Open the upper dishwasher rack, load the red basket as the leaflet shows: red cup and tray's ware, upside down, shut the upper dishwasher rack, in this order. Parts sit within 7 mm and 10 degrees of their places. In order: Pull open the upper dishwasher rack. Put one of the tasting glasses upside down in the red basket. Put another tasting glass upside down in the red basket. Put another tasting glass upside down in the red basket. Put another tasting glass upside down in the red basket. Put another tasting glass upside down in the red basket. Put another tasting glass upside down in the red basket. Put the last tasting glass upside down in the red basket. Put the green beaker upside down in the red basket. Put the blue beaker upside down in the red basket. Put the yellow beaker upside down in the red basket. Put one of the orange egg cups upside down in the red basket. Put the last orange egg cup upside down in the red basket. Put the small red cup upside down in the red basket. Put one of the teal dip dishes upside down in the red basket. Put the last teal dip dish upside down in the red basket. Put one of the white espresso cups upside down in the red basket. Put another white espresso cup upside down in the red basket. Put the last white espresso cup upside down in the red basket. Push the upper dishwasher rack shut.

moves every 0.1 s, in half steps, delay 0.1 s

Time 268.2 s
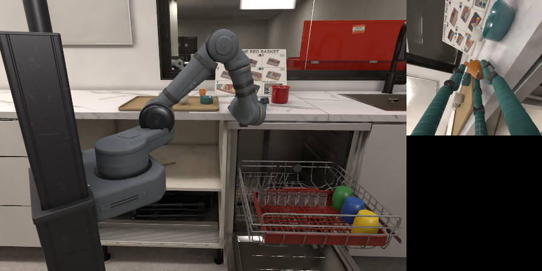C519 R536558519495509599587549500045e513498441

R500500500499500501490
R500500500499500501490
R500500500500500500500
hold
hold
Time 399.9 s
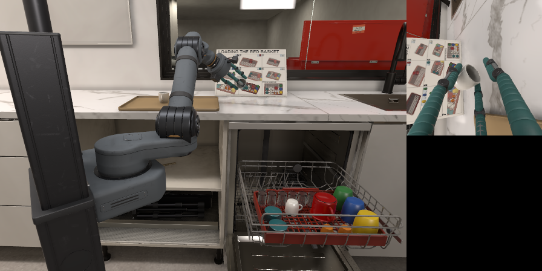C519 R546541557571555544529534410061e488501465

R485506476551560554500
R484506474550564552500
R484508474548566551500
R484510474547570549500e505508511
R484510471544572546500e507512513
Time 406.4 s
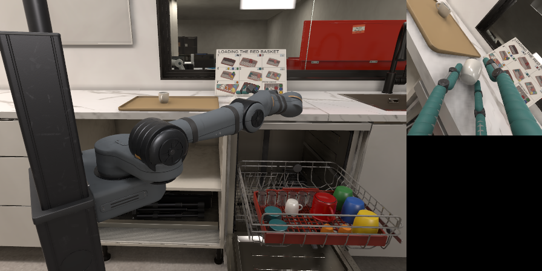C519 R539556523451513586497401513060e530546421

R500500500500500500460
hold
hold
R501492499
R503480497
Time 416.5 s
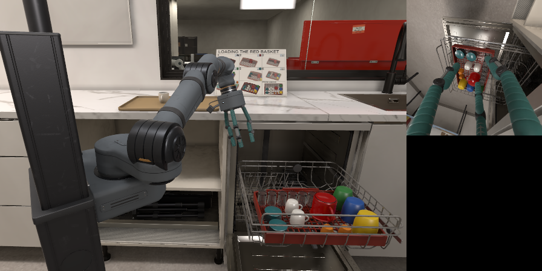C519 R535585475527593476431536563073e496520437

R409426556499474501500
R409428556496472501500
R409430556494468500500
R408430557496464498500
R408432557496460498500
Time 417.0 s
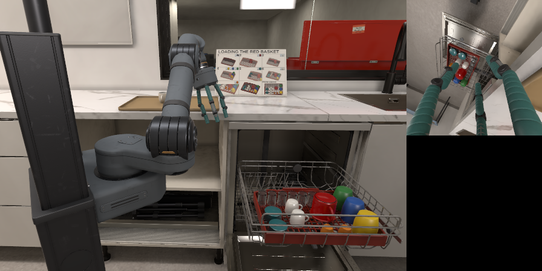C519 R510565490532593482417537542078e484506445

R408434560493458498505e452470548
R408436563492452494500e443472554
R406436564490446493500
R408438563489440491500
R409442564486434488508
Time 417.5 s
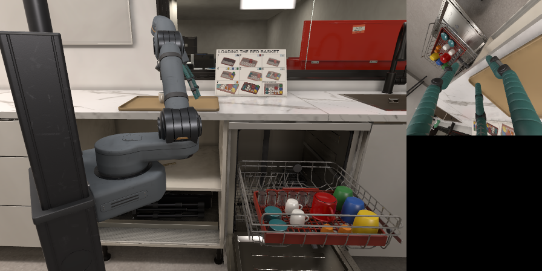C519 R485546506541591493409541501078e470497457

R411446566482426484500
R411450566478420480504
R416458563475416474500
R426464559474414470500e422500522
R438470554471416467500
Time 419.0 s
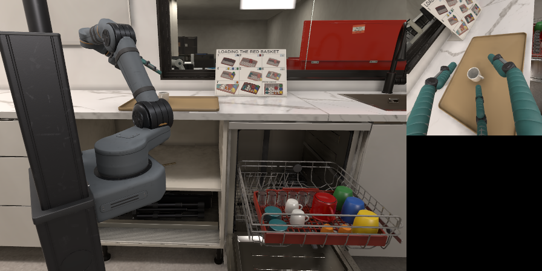C519 R439528543572549550568467434090e430492466

R500522514455456432500
R503526511454460431500
R505528509455464430500
R504526507461470435500
R504524507466476444500
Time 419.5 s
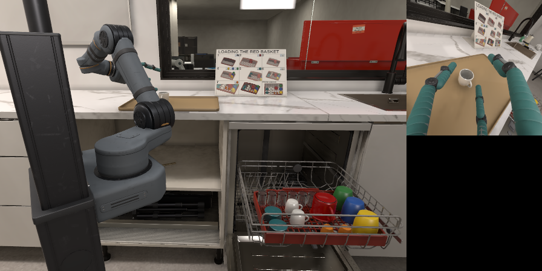C519 R439535547572525565542410487089e428493464

R504518504476484460500
R503510503485490476500
R501504501493496490500
hold
hold
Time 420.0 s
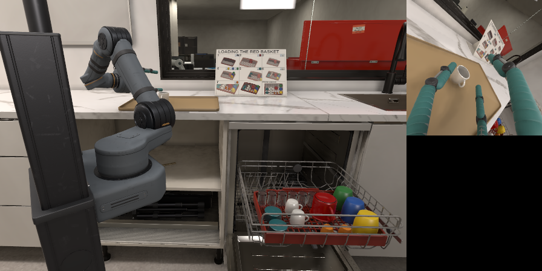C519 R440539548569514571509401510090e426494465

R503504503
R508510509500500500495
R515518516500498500500
R521524522501498501490
R525530526
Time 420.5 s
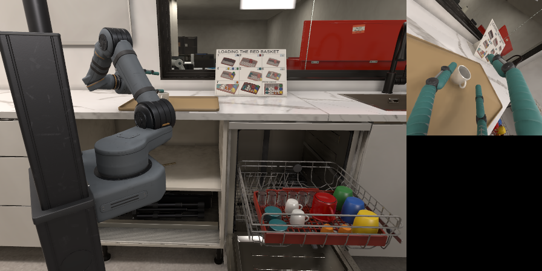C519 R442541550569514571509401510085e427495466

R525532529
R522526523e514522515
R517518517e514518509
R511510509e506506506
R503506506500498500460
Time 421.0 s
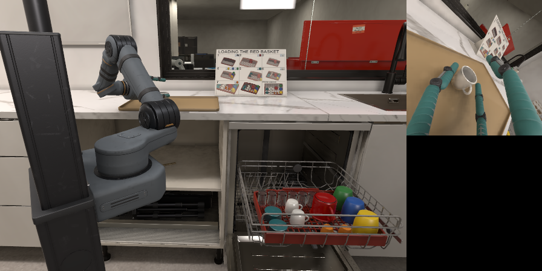C519 R448548557569514571510401510080e429500471

R500502503500498500460
R503500500500500500460
R501502501500500500460
R499502501500500500460
R500500500500500500460
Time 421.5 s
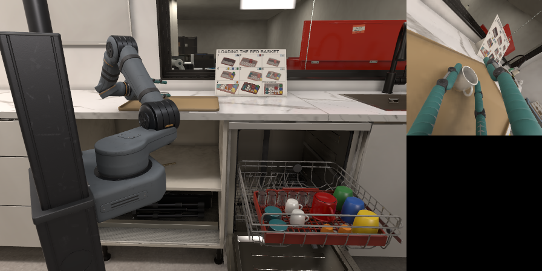C519 R448549557568514572510401510063e429501472

R500500500500500500460
R500500500500500500460
hold
hold
R499492499
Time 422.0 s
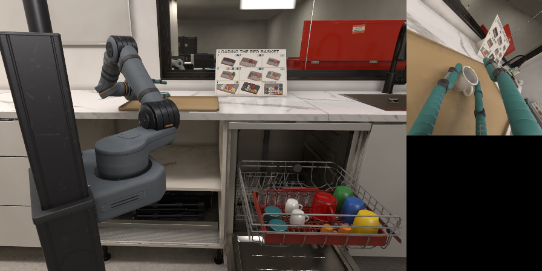C519 R448549557568514572510401510062e429501472

R497482497
R493464493
R489452488
R489456488
R490468493500500500500
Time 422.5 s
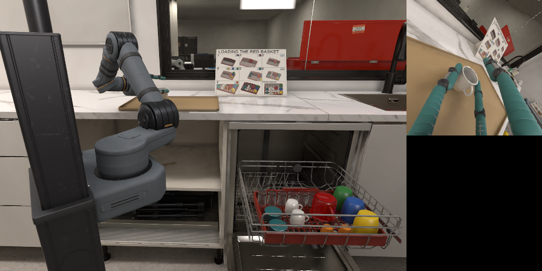C519 R447542556568514572510401510062e431497469

R494484497
hold
hold
hold
hold
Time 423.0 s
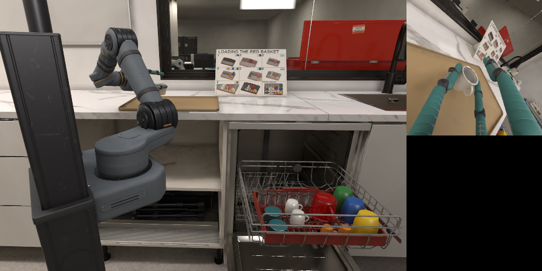C519 R446538555568514572510401510062e431495467

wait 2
R502498490504502510500
R502496479509506521500
R502494465517512539500
R503496453525518556500
R501498446532524569500
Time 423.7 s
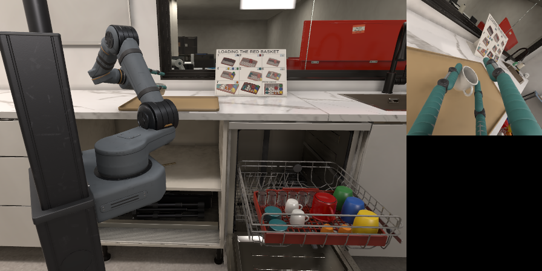C519 R446537551568520570527404502062e433492464

R499500443538532577500
R494504448538538580500
R490506452536544579500
R488508459533548576500
R484510466533552573500
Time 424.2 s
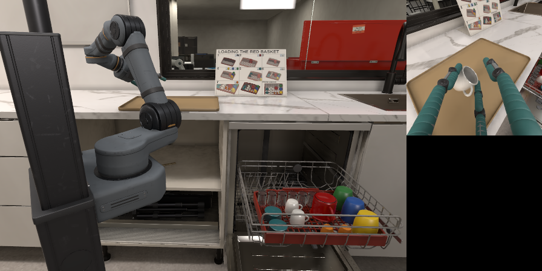C519 R445538536565547560576450458062e441487455

R482512470532556569500
R481514474531560567500
R481514477528566564500
R481514483525568561500
R476516487523572559500e499512523
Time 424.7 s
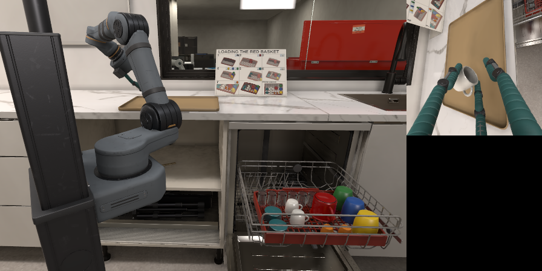C519 R440541528554571544550515415062e444486455

R476516492521576554500e498516527
R476516498517578550500e495520535
R472516502514580547500
R472516508513584543500
R471518511509586538500
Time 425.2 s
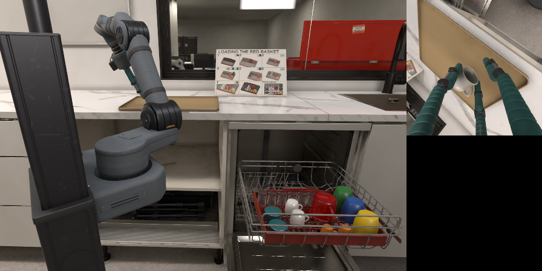C519 R434545526538589524467537413062e442490464

R470518518505588534500
R470518523503588530500
R471522525499584525500
R474524525498574521500
R480524522498558516500
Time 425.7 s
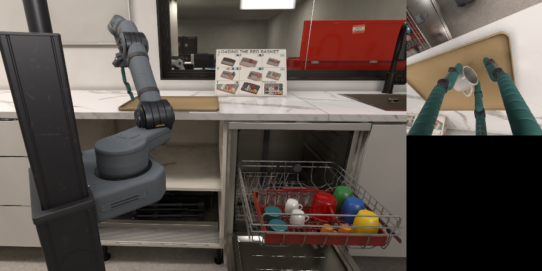C519 R425551531519598502406519471062e437498480

R485526517498540510500
R493524510498520504500e504526518
R497520503500508500500e506522506
R500514500
R501508499500500500514
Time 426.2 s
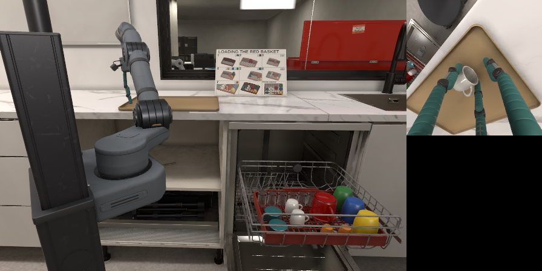C519 R422557535511599495401511504062e437505488

R500502500500500500512
R500500500
hold
hold
hold
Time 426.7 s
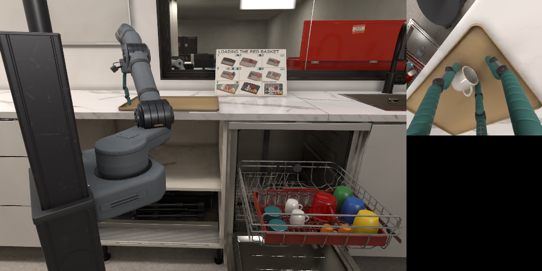C519 R422558534511599495401511504074e437506488

R500496500
R497490500500498503500
R496478501500498508500
R494468503501498516500
R490464504504496527500
R490460504506496541500
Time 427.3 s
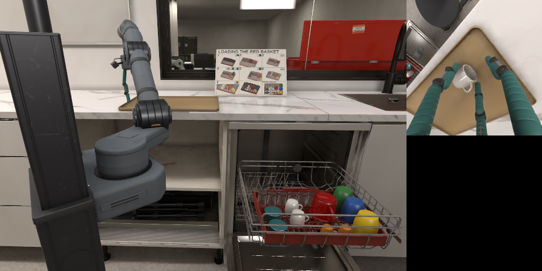C519 R421554535505600495400505502074e438504488

R500462503507494554500
R508466503507492562504
R516472502510492565500e621546488
R521474499511492567500e622554478
R530476497512494565500e617552469
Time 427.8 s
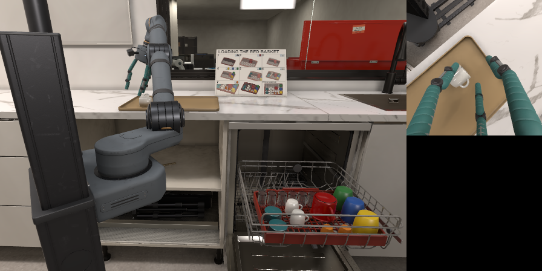C519 R421545536458591500409458495078e462508486

R538478497511496564500e609546460
R544484497513496563500e600552457
R550490497514496561500e590562464
R557496493515498560500
R561504492513498557500
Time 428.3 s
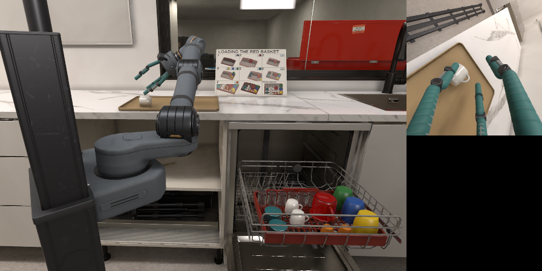C519 R431540535415553505447417484078e489522476

R560512490512500547500
R554518490508500537500
R540516490506500524500
R526514495502500514500
R510508496
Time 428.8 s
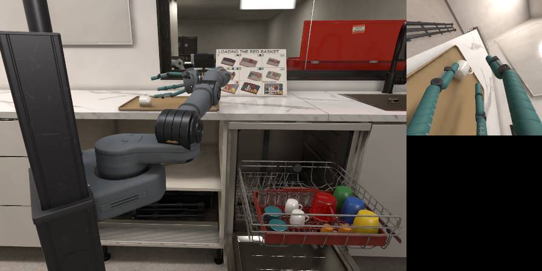C519 R446543532402516508482405475078e504538470

hold
hold
R500502500500500500500
hold
hold
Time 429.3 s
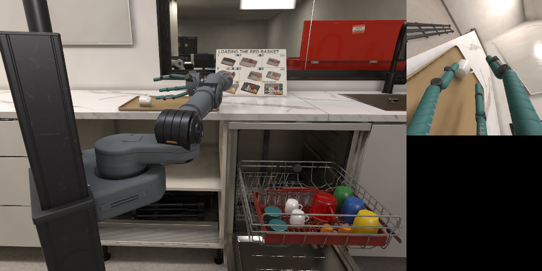C519 R447544532401513508485404475078e504540469

R494504500
R487510501500500500495
R477518502499500499500
R469526505499498499490
R462530506497498500500
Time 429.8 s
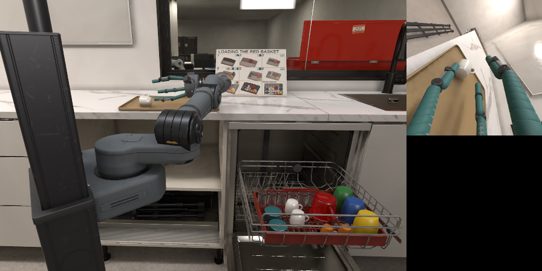C519 R445546532401514508485404475074e503541469

R459532506
R465528503
R473520501
R484512501
R493506501500500500460
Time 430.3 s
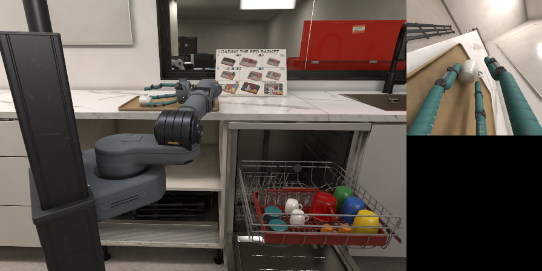C519 R435554533401514507485404476068e498544470

R497504500500500500460
R499504501499500499460
R500502500499500499460
R500502500500500500460
R500502500500500500460
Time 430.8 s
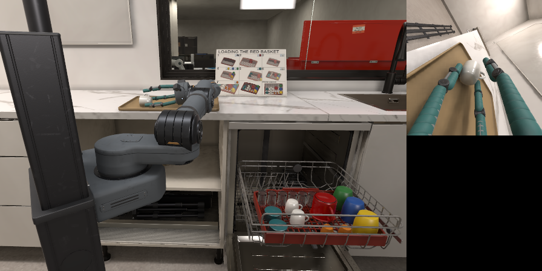C519 R434554533401514506485404476060e497544470

hold
hold
hold
R500492500
R503482497
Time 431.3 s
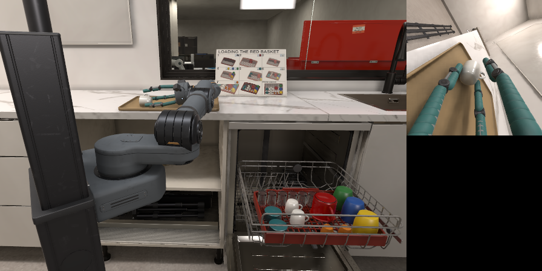C519 R434555533401514506485404476060e497544470

R506462492
R510450488
R510454488
R510468490
R506484494
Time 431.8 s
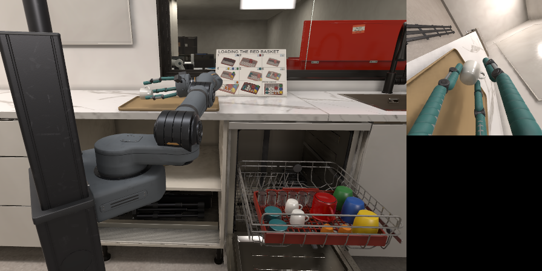C519 R436545531401515507484404476060e498539468

hold
hold
hold
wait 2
R506494489494502497500
R515486475486502494500
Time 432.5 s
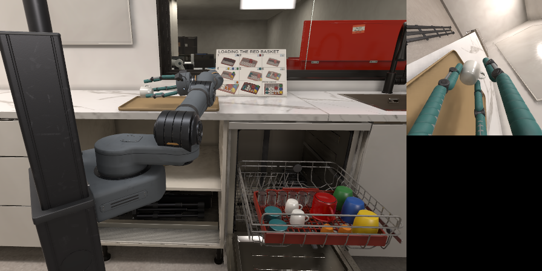C519 R437543530401514506485404476060e498538468

R531480451475504488500e512468464
R547480433461506482500
R566488418447508476500
R579502409439510470500
R589520410436516470500
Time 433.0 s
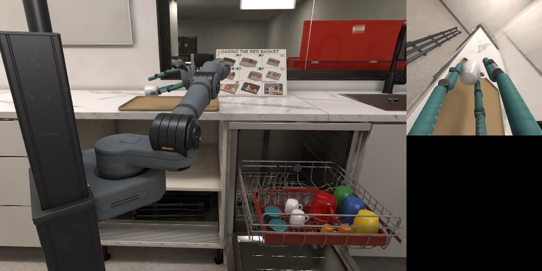C519 R447539516405529507471404507060e502527455

R593534415437520469500
R595544418439522467500e522464457
R598552423441524467500
R598558426446526469500
R598562429448528469500e518468467
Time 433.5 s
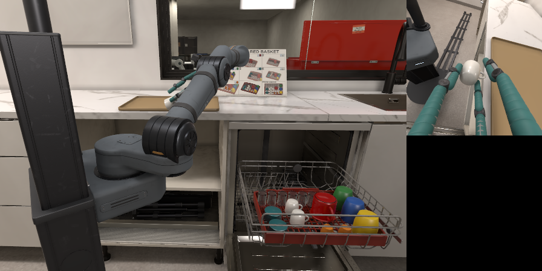C519 R473549494418557501456435562060e508516440

R598566432453532468500
R599568433456534468500
R599568436460534469500
R601570440464534471500
R599572442468534469500
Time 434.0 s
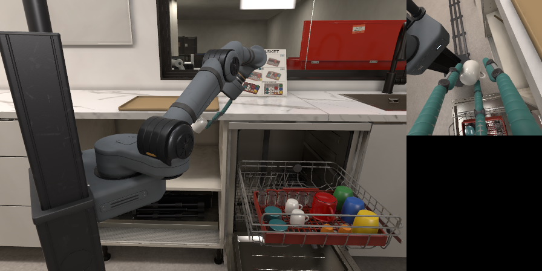C519 R499566476437577495469480593060e513512430

R598572443471536470500e518528472
R596570444474536470500e519538474
R598572446477534473500
R599574447479534473500
R600576449482534473500
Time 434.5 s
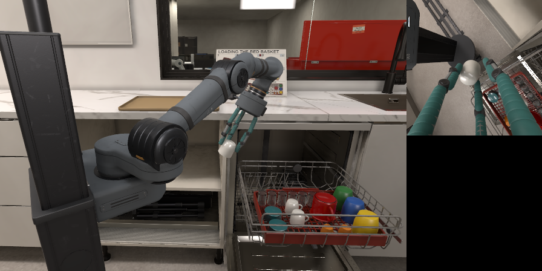C519 R526586460457590491501511599060e519520423

R599574453487532474500
R599574453488532476500
R600576454488530476500
R602576456491528479500
R602576459493524479500
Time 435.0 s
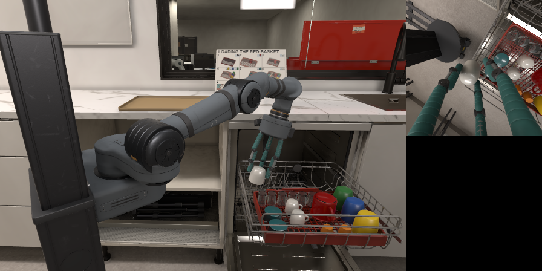C519 R553607447474596487534521591060e527533418

R602576459495522480500
R600574463496518482500e544570491
R598572467498514486500
R588566471499510490500
R576554478499508490500
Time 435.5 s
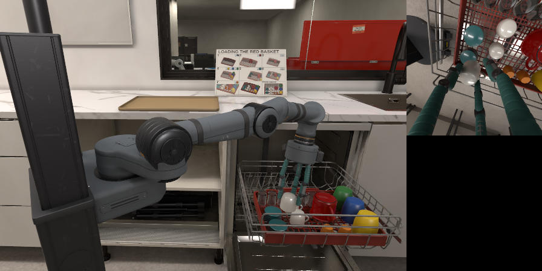C519 R580627436486598486555520581060e540550416

R553538486
R533522494
R516508499
hold
hold
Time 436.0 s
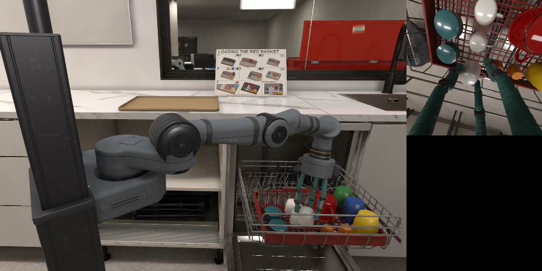C519 R593636432489598486559518579060e548556418

hold
hold
hold
hold
R499500501
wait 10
R500506500501502499500
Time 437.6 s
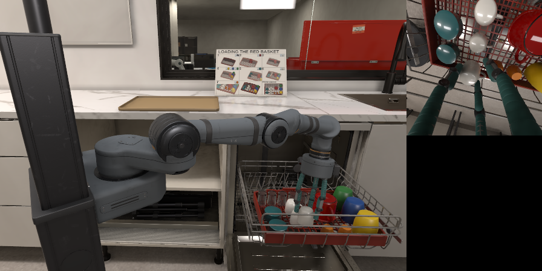C519 R593636433489598486558517579060e547556418

R501514499503502500500
R500528497503502500500
R500538497504502499500
R500542500e499518496
R501542499501502499500
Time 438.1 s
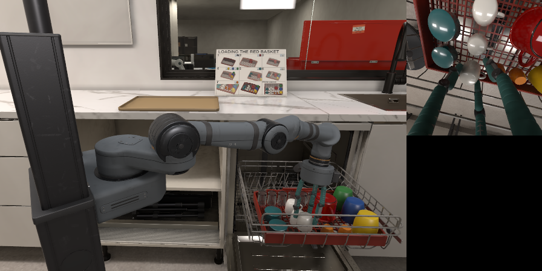C519 R593643432490599489560515579060e547560416

R500536500
R501526499
R501514499
R501508501
hold
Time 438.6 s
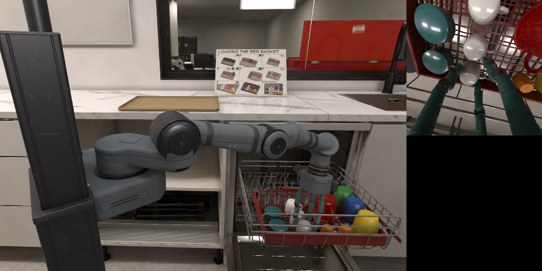C519 R593651432490599489561515578060e548564417

hold
R499500499
hold
hold
R500498500500500500514
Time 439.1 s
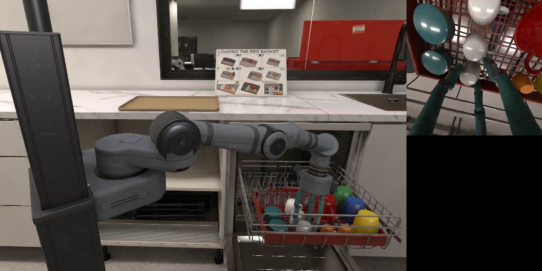C519 R593651432490599489560515578060e547565417

R500498500500500500505
R500500500
hold
hold
hold
R500496500
